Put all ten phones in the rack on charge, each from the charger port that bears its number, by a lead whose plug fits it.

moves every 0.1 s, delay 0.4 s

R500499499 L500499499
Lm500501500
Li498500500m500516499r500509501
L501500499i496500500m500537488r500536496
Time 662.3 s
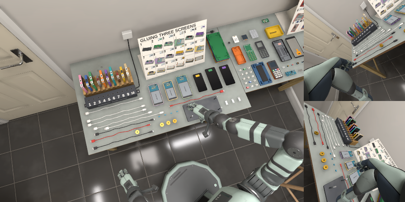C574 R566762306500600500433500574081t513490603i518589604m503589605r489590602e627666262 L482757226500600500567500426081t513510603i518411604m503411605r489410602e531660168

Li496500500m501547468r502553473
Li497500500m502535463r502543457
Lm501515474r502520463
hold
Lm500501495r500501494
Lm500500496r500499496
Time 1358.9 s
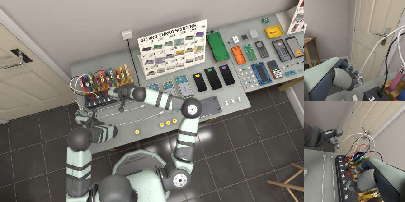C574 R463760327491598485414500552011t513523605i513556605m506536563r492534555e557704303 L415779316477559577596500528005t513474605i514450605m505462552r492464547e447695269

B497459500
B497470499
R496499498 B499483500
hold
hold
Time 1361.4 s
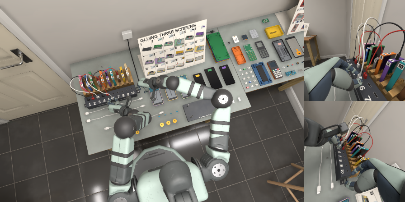C574 R493772344491598485414500552011t513523605i513556605m506536563r492534555e580710313 L450784334477559577596501528005t512474605i514450605m505462552r492464547e479703280

R495513509 L496505509
R496509506 L496503506
hold
hold
R500499499
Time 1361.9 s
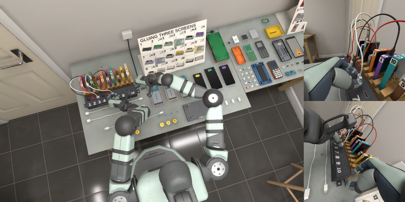C574 R489782352491598485414500552011t513523605i513556605m506536563r492534555e573716314 L448789342477559578596500529005t512474605i514450605m505462552r492464547e479709282

L500499499
hold
hold
hold
hold
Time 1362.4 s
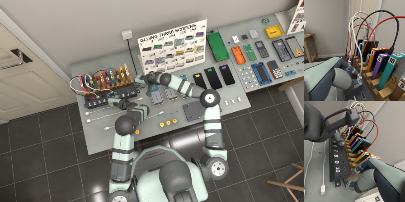C574 R488783353491599485414500552011t513523605i513556605m506536563r492534555e572717315 L447789344477558578596500528005t512474605i514450605m505462552r492464547e479710282

L500500498t501491498i500508498
L500501498t501492498i500507498m500500501r500500501
L501501497t501493498
Lm500501502
L500501498i501507498r500501501
Lt501494499m500501502
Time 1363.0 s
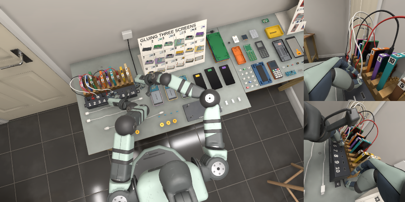C574 R488784353491599485414500552011t513523605i513556605m506536563r492534555e572717315 L447789344477558578596500529005t512473605i514450606m505462552r492464547e479710282

L499502498i501506498r500501501
L500502498r500500501
hold
L500501499t499492498i501507498
L500502500t499491497i501508497
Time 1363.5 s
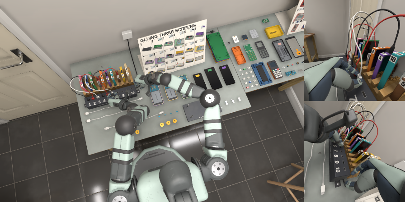C574 R488784353491599485414500552011t513523605i513556605m506536563r492534555e572717315 L448790343477558578596500528005t513474605i513449606m505463555r492465548e479710282

Lt499490497i501509497m500499499r500500499
L500499499t499489496i502511496
Lm500499498r500499498
hold
Lt500490497
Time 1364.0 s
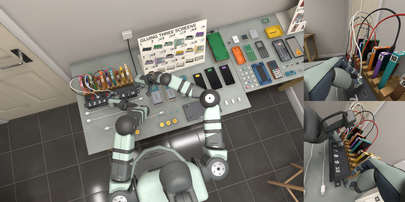C574 R488783353491599485414500552011t513523605i513556605m506536563r492534555e572717315 L448791343477558578596500529004t513473605i513449605m505463555r492465549e479711283

hold
hold
hold
L500501499t500489497i502512496
L500502499t500488497
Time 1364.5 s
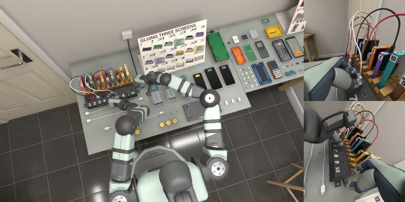C574 R488784353491599485414500552011t513523605i513556605m506536563r492534555e572717315 L448791343477558578596500528005t512473604i513450605m505462553r492464547e479710282

L500503499t500487496i502513495
Lt501484495i502515494
Lt501482494i503518493
Lt501479492i503520491
L499502499t501477491i501521490
Lt501473489i499522489
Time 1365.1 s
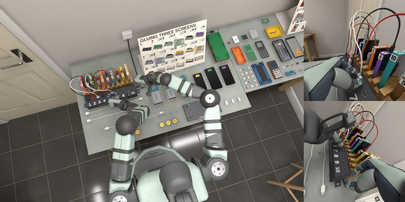C574 R488783353491599485414500552011t513523605i513556605m506536563r492534555e572717315 L448791343477558578596500529005t513473604i514450605m505462553r492464547e479711283

L499503498t502474489
hold
hold
hold
Lt503468484i506529484
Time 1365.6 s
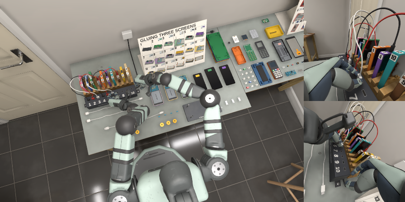C574 R488783353491599485414500552011t513523605i513556605m506536563r492534555e572717315 L448791343476558578596500529004t512473605i513451605m505462553r492464547e479711283

L499504499t504466482i507531481
Lt504465482
hold
L499504499
hold
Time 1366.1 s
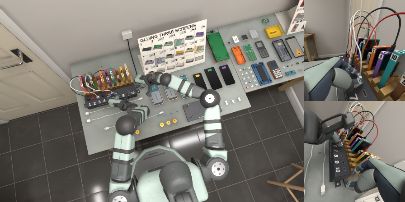C574 R488783353491599485414500552011t513523605i513556605m506536563r492534555e572717315 L448791343476558578596501529004t513473604i513451605m505462553r492464547e479711283

L500505500
hold
hold
L500504499499500499500
hold
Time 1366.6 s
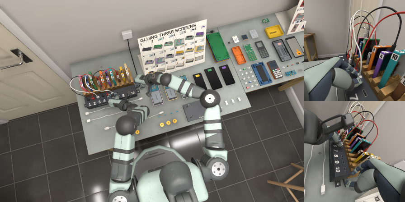C574 R488783353491599485414500552011t513523605i513556605m506536563r492534555e572717315 L448792343476558578596501529004t514473605i513451605m505462553r492464547e479712283

hold
hold
L499505499t502466482
L499506499
L500507499
hold
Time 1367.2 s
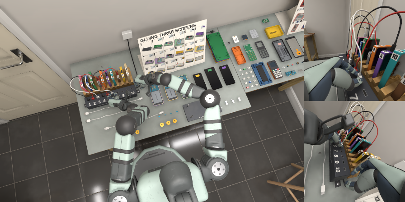C574 R488783353491599485414500552011t513523605i513556605m506536563r492534555e572717315 L448792343476558578596500529003t514473604i513451605m505462553r492464547e479712283

hold
L499507500
hold
hold
L500505499
